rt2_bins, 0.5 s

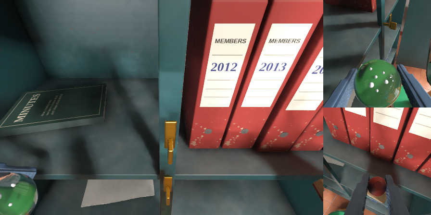R 256 -260 399, 70 27 -66, 35 -94 -1, 26. L 234 186 380, 34 -68 -65, -89 -45 1, 69. Head 0 38. Camera 138 0 606, 79 0 -61, 0 -100 0

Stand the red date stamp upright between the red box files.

0 165 164 127 122 144 126 255 188 143 130 132 130 163 67 128 128
